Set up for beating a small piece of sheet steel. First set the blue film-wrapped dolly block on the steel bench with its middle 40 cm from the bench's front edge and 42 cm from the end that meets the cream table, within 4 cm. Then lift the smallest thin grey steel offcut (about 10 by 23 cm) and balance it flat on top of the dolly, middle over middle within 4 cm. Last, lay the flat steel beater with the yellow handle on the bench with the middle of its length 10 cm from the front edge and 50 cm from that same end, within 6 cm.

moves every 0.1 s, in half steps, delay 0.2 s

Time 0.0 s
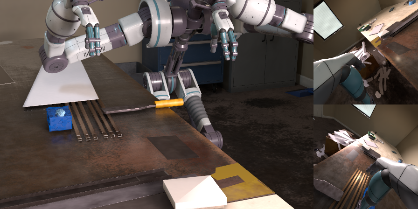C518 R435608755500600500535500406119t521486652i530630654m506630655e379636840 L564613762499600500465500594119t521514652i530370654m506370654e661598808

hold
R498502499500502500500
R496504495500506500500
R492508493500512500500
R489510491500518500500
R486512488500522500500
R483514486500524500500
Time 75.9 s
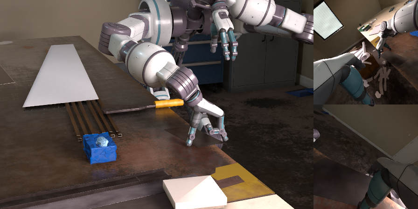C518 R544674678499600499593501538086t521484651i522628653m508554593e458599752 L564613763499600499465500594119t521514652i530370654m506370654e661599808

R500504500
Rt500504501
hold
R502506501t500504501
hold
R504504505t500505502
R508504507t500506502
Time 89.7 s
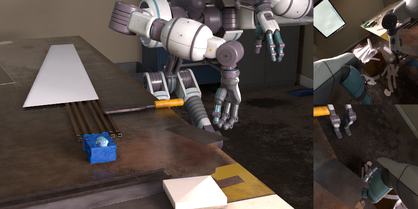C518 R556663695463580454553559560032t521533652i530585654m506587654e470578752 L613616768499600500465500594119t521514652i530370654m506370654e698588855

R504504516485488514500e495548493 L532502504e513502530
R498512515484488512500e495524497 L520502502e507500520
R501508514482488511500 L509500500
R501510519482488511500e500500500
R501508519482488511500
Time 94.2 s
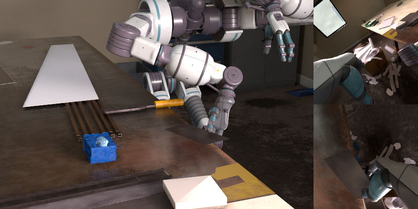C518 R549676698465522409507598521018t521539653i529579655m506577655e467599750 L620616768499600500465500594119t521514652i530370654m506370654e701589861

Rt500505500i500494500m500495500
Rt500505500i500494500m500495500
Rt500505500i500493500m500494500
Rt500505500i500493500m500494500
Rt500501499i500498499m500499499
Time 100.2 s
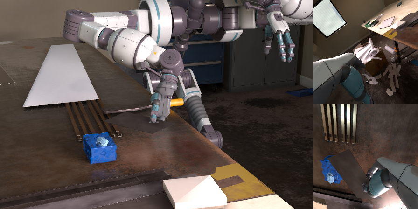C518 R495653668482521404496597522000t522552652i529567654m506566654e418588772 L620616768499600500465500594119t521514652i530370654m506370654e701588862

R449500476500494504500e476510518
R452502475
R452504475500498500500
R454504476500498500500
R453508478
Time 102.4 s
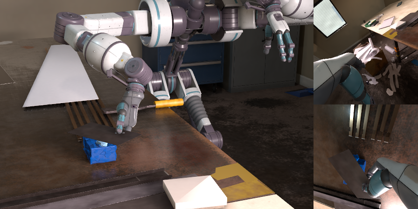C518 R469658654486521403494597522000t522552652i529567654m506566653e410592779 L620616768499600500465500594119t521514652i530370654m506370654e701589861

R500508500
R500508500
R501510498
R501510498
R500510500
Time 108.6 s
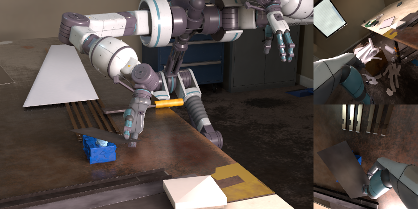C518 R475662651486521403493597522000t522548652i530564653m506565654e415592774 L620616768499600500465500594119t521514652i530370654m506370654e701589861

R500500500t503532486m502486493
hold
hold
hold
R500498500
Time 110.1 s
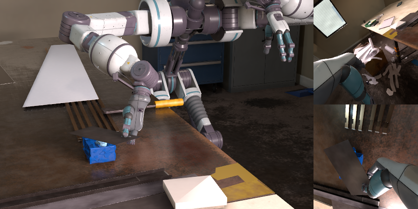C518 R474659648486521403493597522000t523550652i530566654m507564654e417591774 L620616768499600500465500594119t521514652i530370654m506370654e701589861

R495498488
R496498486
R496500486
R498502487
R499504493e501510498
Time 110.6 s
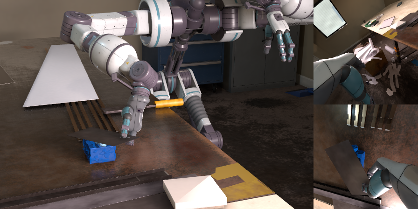C518 R473658645486521403493597522000t523550652i530566654m507563654e418591772 L620616768499600500465500594119t521514652i530370654m506370654e701589861

R500504496e501512498
R498506496e500504500
hold
hold
hold
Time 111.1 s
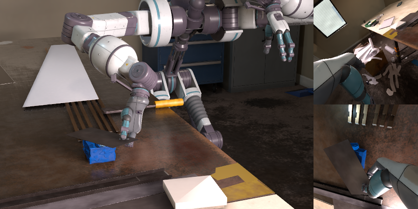C518 R473659643486521403493597522000t523550652i530565654m507564654e419592772 L620616769499600500465500594119t521514652i530370654m506370654e701589861

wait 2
Rt502527488i499481491m500488494
Rt501513495i500491496m500495497
Rt500499500i501500500m501500500
Ri501501500m500501500
hold
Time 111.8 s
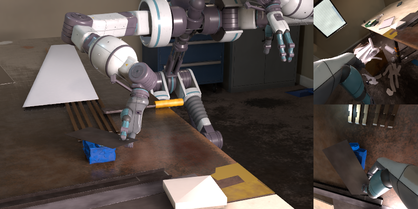C518 R473659643486521403493597522000t523549652i530566654m507564654e419592772 L620616768499600500465500594119t521514652i530370654m506370654e701589861

Rt500500499i499501500m500501500
Rt500499500i500501500m500502500
Rt500494500i500506500m500507499
Rt499489501i500511500m500513499
Rt499488501i500511500m499513500
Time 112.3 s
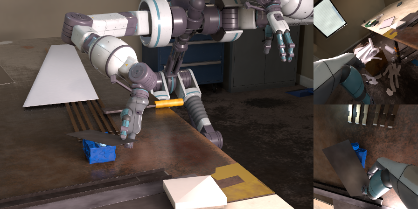C518 R473659643486521403493597522002t523546652i530569654m507568655e419592772 L620616768499600500465500594119t521514652i530370654m506370654e701589861

Rt499493501
hold
hold
hold
hold
hold
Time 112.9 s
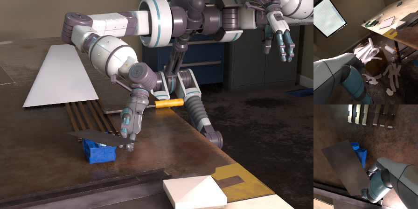C518 R473659643486521403493597522025t522535653i530580654m506581655e419592772 L620616768499600500465500594119t521514652i530370654m506370654e701589861

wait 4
Rt500504500i500499501m500498500
Rt500506500i500497501m500495500
Rt500506500i500496500
Rt500505500i500494500m500495500
Rt499505500i500494500m500495500
Rt499505500i500495500m500495500
Rt500505500i500494500m500495500
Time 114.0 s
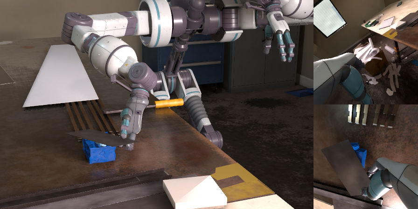C518 R473659643486521403493597522011t522543654i530574655m506574655e419592772 L620616768499600500465500594119t521514652i530370654m506370654e701589861

Rt500505500i500494500m500495500
Rt500505500i500494500m500495500
Rt500505500i500495500m500495500
Rt501510496i500493497m500498498
Rt503523490i499484493m500495496
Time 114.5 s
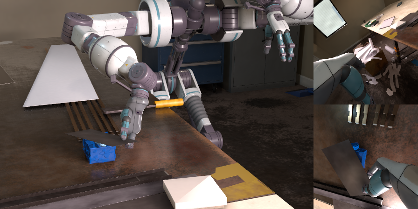C518 R473659643486521403493597522000t521548654i530568656m506567655e419592772 L620616768499600500465500594119t521514652i530370654m506370654e701589861

Rt505535483i499477488m501491494
Rt504534483i499476488
Ri499475488m501489495
Rt505533484
hold
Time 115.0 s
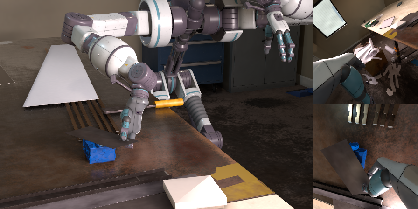C518 R473659643486521403493597522000t521552652i529566655m507567653e419592772 L620616768499600500465500594119t521514652i530370654m506370654e701589861

hold
R501498498
R499496497
R500496496
R500496496
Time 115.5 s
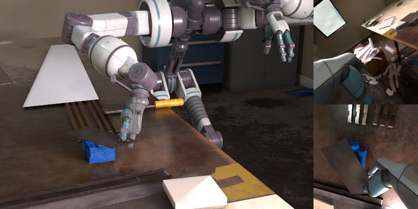C518 R473659642486521403494597522000t522551652i532566655m507566654e419592772 L620616768499600500465500594119t521514652i530370654m506370654e701589861

R500498496
R498498496
R498500496
R498502496
R499502497
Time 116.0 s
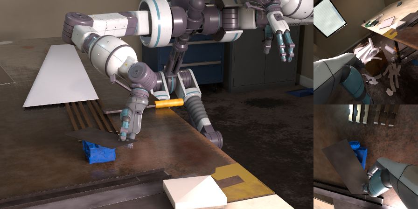C518 R473659641486521403494597522000t522551652i532567655m507566654e419592771 L620616768499600500465500594119t521514652i530370654m506370654e701589861

hold
hold
Rt503525489i497481491m500492496
Rt501509497i499493498m500497499
Rt500499500i501500500m500501500
Ri502501500
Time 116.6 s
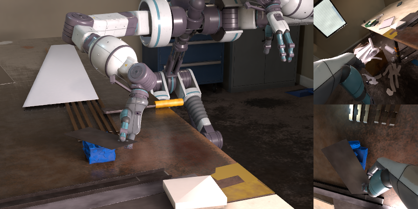C518 R472659641486521403494597522000t522551652i530567655m507566654e420592771 L620616768499600500465500594119t521514652i530370654m506370654e701589861

Rm500501500
Rt500500499i500501500m500501500
Rt500498500i501502500m500503500
Rt500493500i500507499m500508500
Rt499488500i499511499m500510500
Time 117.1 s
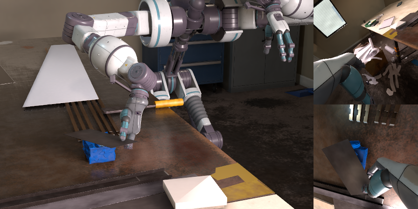C518 R473659641486521403493597522000t522549653i531569655m507568654e420592771 L620616768499600500465500594119t521514652i530370654m506370654e701589861

Rt499489500m499510500
Ri499506500m499505500
hold
Ri499500500
hold
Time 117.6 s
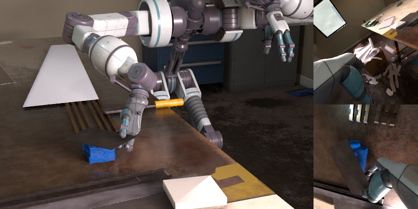C518 R473659641486521403493597522023t521536653i531580654m506580654e420592771 L620616768499600500465500594119t521514652i530370654m506370654e701589861

hold
hold
hold
hold
hold
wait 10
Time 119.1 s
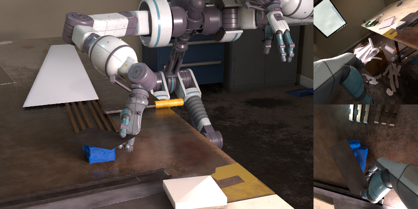C518 R473659641486521403493597522024t521536653i530580654m506580654e420592771 L620616768499600500465500594119t521514652i530370654m506370654e701589861

hold
hold
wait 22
Rt500501500i500499500m500498500
Rt500504500i500496500m500496500
hold
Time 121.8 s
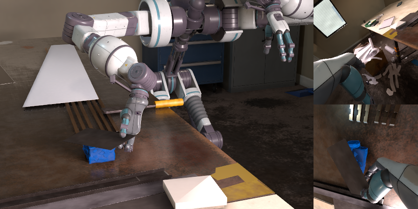C518 R473659641486521403493597522023t521536653i530580654m506579654e420592771 L620616768499600500465500594119t521514652i530370654m506370654e701589861

Ri500496500m500496500
Rt500503500i500496500m500496500
Rt500503500i500496500m500496500
Ri500496500m500496500
Rt500503500i500496500m500496500
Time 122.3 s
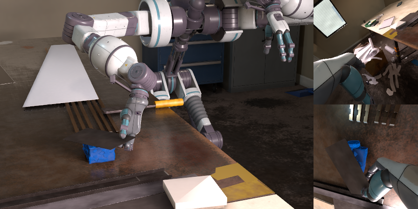C518 R473659641486521403493597522012t522540653i530574654m506573654e420592771 L620616768499600500465500594119t521514652i530370654m506370654e701589861

Rt500503500i500496500m500496500
Rt500503500i500495500m500496500
Rt500504500i500495500m500496500
Rt500504500i500495500m500496500
Rt500504500
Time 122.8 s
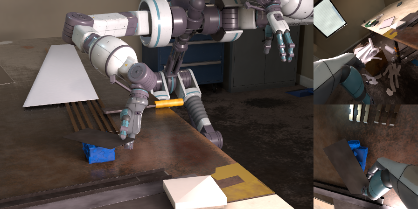C518 R473659641486521403493597522002t522544653i530567655m506567654e420592771 L620616768499600500465500594119t521514652i530370654m506370654e701589861

Rt500507498i500495498m500498499
Rt502520492i499486494m500495497
Rt504532485i499478489m501491495
Rt504533484i499477488m501491494
Rt504532485i499476488m501490495
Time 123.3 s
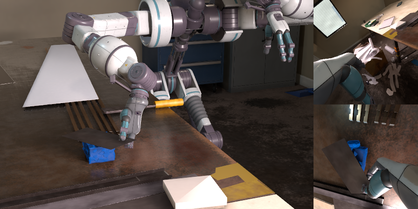C518 R473659641486521403493597522000t522549652i529565654m506564653e420592771 L620616768499600500465500594119t521514652i530370654m506370654e701589861

hold
hold
hold
R502498501
R502496504
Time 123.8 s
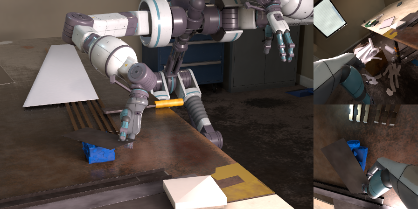C518 R472659641486521403494597522000t523549652i531565654m506563653e420592771 L620616768499600500465500594119t521514652i530370654m506370654e701589861

R504496505
R501496505
R502498504
R502500504
R504502505
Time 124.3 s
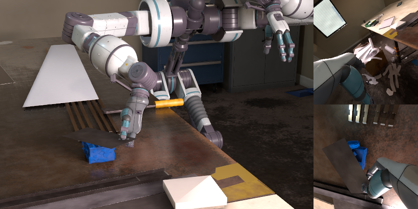C518 R473658642486521403494597522000t523549652i531565654m506563653e419591771 L620616768499600500465500594119t521514652i530370654m506370654e701589861

R502502504
R502504504
R502504504
hold
hold
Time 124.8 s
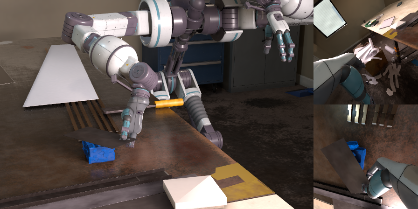C518 R474659643486521403494597522000t523549652i531565654m506563653e419591771 L620616768499600500465500594119t521514652i530370654m506370654e701589861

R499500502
hold
hold
R502500501
hold
R503500502
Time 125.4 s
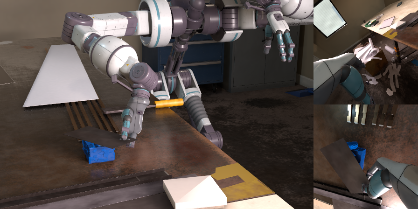C518 R474659643486521403493597522000t523549652i531564654m506563653e419591771 L620616768499600500465500594119t521514652i530370654m506370654e701589861

R503500502
hold
hold
hold
Rt501516494i498487495m500495497
Rt500499500i500499500m500499500
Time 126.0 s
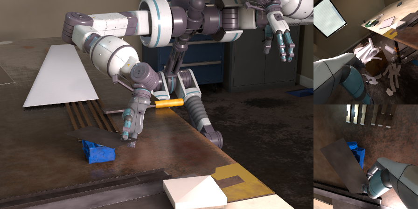C518 R474659643486521403493597522000t523549652i531564654m506563653e419591771 L620616768499600500465500594119t521514652i530370654m506370654e701589861

Ri500501500m500501500
hold
Rt500500499i500501499m500501499
Rm500501500
Rt500496500i500505500m500505500
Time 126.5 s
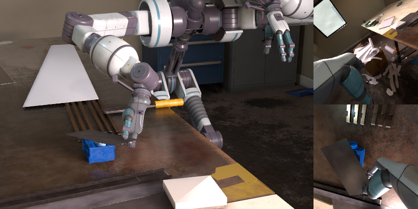C518 R474659643486521403493597522000t523547652i531567655m506565654e419591771 L620616768499600500465500594119t521514652i530370654m506370654e701589861

Rt499490501i500512500m500512500
Rt499487501i499514500m500513500
Rt499492501i499509500m500510501
Rt500497500
Rt500501500
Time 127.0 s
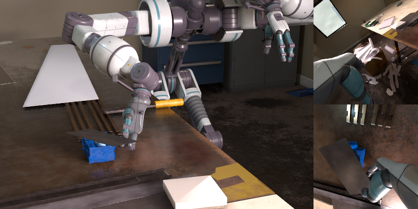C518 R474659643486521403493597522024t522535653i530580654m506579654e419591771 L620616768499600500465500594119t521514652i530370654m506370654e701589861

Rt500501500
hold
hold
hold
hold
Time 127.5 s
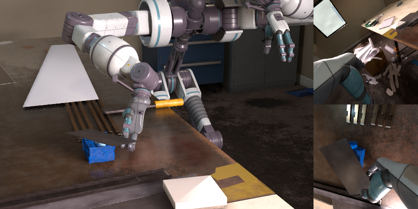C518 R474659643486521403493597522024t522536653i530580654m506580654e419591771 L620616768499600500465500594119t521514652i530370654m506370654e701589861

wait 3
R502502504
R507502508
R510500515
R511500520
R516502525
R518502529
R520500530e492502507
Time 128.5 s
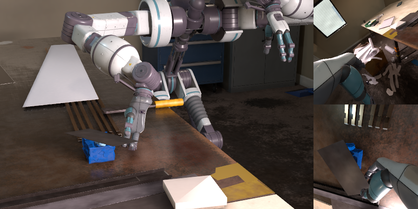C518 R476660647486521403493597522024t522536653i530580654m506580654e418591772 L620616768499600500465500594119t521514652i530370654m506370654e701589861

R518500529e493508505
R516502525
R513502521
R510500515
R507502511
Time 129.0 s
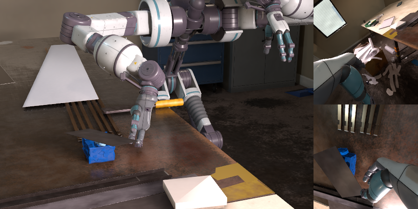C518 R481660655486521403493597522024t522536653i530580654m506580654e417592773 L620616768499600500465500594119t521514652i530370654m506370654e701589861

R503500506
hold
R500500500
hold
R502500501t500498500i500502500m500503500
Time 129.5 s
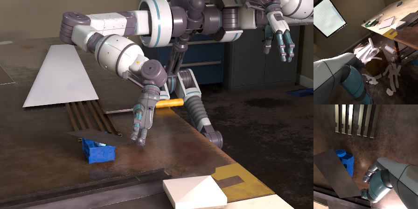C518 R482660657486521403493597522024t522536653i530580654m506580654e417591774 L620616768499600500465500594119t521514652i530370654m506370654e701589861

R504494509502498501500t500494500i500506500m500506500
R507488520504498500500t500491500i500509500m500509500
R509482533505498499500t500489500i500511500m500510500
R512476544507498499500t500489500i500511500m500511500
R515474555512496500500t500488500i500511500m500511500
R515472559514494499500t500488500i500511500m500511500
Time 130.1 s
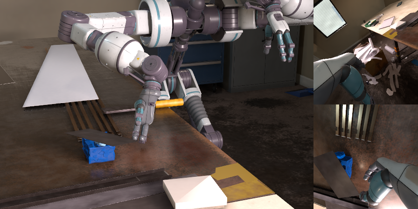C518 R485657663488525404493596526048t521524653i530593654m506592655e414589776 L620616768499600500465500594119t521514652i530370654m506370654e701589861

R510476559517492498500t500488500i500511500m500511500e476494521
R506482559522492498500t500491500i500509500m500509500e479498520
R500490560523490499500
R500494560526488499500
R500494557526490499500
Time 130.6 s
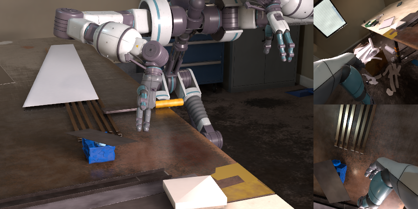C518 R487652680495541409491591541078t521509653i530608654m506607655e408587782 L620616768499600500465500594119t521514652i530370654m506370654e701589861

R498492556526490499500
R498494556526488499500
R499494559526488499500
R499494559526490499500e484504516
R497494558526490499500
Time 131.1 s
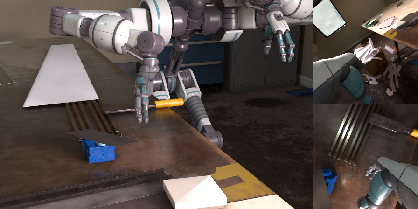C518 R487651696505560421487579559079t521508653i530608654m506608655e403586787 L620616768499600500465500594119t521514652i530370654m506370654e701589861

R497498558528488500500
R500496557526488499500
R500498557526490499500
R499498559528492500500
R496502564528492504500
